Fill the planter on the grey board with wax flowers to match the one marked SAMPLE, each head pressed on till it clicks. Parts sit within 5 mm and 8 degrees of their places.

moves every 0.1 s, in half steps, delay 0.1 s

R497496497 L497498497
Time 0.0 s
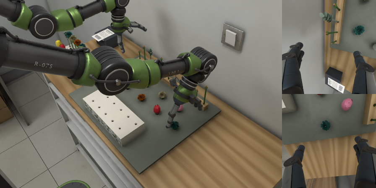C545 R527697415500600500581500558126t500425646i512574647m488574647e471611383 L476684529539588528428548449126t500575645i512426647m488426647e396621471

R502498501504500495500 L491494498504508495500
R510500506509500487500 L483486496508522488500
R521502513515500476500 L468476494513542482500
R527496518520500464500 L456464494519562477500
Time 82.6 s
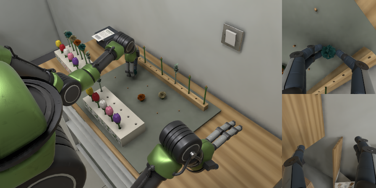C545 R549671360573547550534412533126t500425646i512574647m488574647e455677297 L474719510500600500528500596033t500526645i512476647m488475646e417663423

Lt500501500i500499500m500504500
L500488497t500496499i500503499m500503499
L500472497t500489497i500508498m500507498
L501442501t500486495i500510497m500508497
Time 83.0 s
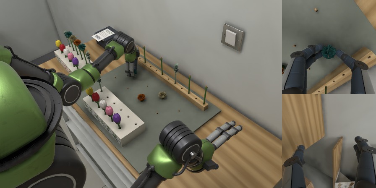C545 R549671360573547550534412533126t500425646i512574647m488574647e455677297 L474718510500600500528500596031t500525645i512477646m488477646e417663423

L507412507t500490497i500507498m500506498
L517388519t500490497i500509498m500508498
L528378529m500509498
L538376542
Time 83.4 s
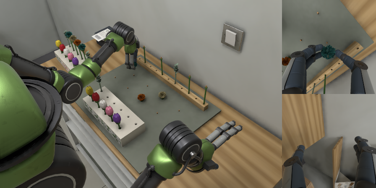C545 R549671360573547550534412533126t500425646i512574647m488574647e455677297 L476703512500600500528500596030t500524645i512477647m488476646e420660427

L544380550t500490497i500510497
L548384554
L548388554t500489497m500510497
L544400547i500510497
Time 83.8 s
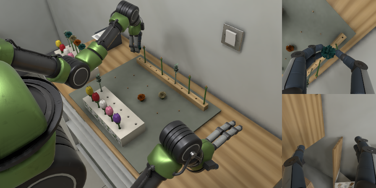C545 R549671360573547550534412533126t500425646i512574647m488574647e455677297 L484685521500600500528500596030t500524645i512477646m488476646e428650437

L533420537
L523446525t500488497i500511497
L512470514m500510497
hold
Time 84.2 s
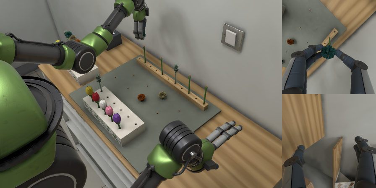C545 R549671360573547550534412533126t500425646i512574647m488574647e455677297 L488674526500600500528500596029t500524645i512478646m488477646e433641443

L500494500
Lt500487496m500511497
Li500511497
Lt500486496
Li500512497
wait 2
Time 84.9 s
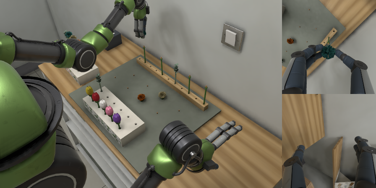C545 R549671360573547550534412533126t500425646i512574647m488574647e455677297 L489674527500600500528500596029t500524645i512478647m488477646e433641443

L501512496
L504526493
L504540493
L503546494
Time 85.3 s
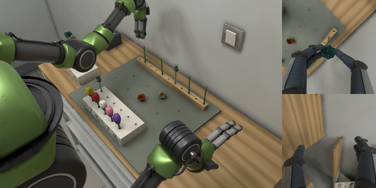C545 R549671360573547550534412533126t500425646i512574647m488574647e455677297 L489676526500600500528500596029t500524645i512478647m488477646e433642442

L500546497
L499542499
L499534499
L499530499
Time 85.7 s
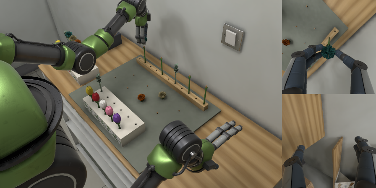C545 R549671360573547550534412533126t500425646i512574647m488574647e455677297 L489684526500600500528500596029t500524645i512478647m488477646e432643441

L496528499
L494526500
L494520500
hold
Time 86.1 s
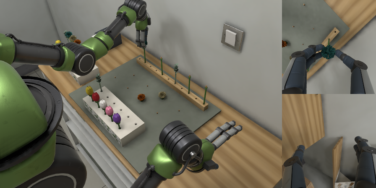C545 R549671360573547550534412533126t500425646i512574647m488574647e455677297 L489688526500600500528500596029t500524645i512478647m488477646e432644441

hold
hold
hold
L497488497
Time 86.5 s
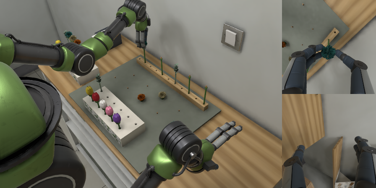C545 R549671360573547550534412533126t500425646i512574647m488574647e455677297 L489689527500600501528499596029t500523645i512478647m488477646e432644441

L497470497
L496444496
L494420492
L481408468
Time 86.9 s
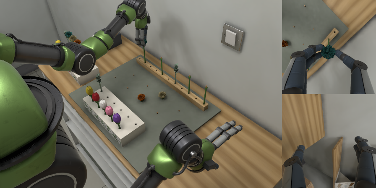C545 R549671360573547550534412533126t500425646i512574647m488574647e455677297 L489682526500600500528500596029t500523645i512478647m488477646e432643442

L468410441
L450430413
L440452395
L431474384
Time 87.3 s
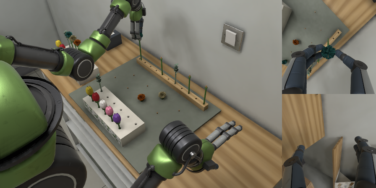C545 R549671360573547550534412533126t500425646i512574647m488574647e455677297 L482670516500600501527499596029t500523645i512478647m488477646e429650436

L429488380
L428496376
L428500376
L428500376
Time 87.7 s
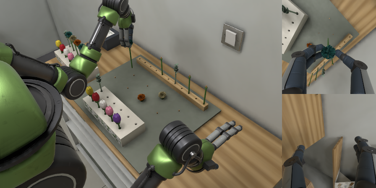C545 R549671360573547550534412533126t500425646i512574647m488574647e455677297 L471669497501600501528499596029t500523645i512478647m488477646e421662424

L426500377
L426500377
L428500379
L431500381
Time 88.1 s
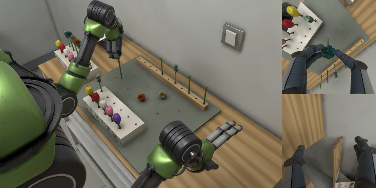C545 R549671360573547550534412533126t500425646i512574647m488574647e455677297 L460669477501600501528499596029t500523645i512478647m488477646e412670411

L434500387
L444502405
L457502429
L475500457
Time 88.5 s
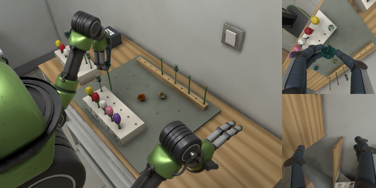C545 R549671360573547550534412533126t500425646i512574647m488574647e455677297 L450669462500600501528499596029t500523645i512478647m488477646e403674400

hold
hold
hold
hold
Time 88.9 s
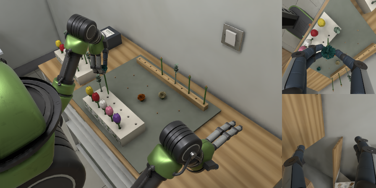C545 R549671360573547550534412533126t500425646i512574647m488574647e455677297 L449669459500600500528500596029t500523645i512478647m488477646e402675399

hold
L490508504
L483518509
L483528509
L487532505
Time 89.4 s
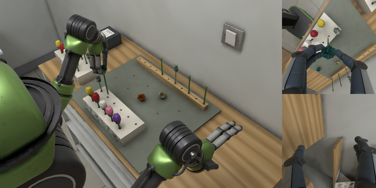C545 R549671360573547550534412533126t500425646i512574647m488574647e455677297 L448671460500600500528500596029t500523645i512478647m488477646e400675397

L493536502
L496542499
L496554493
L496562490t500490497i500510497m500509498
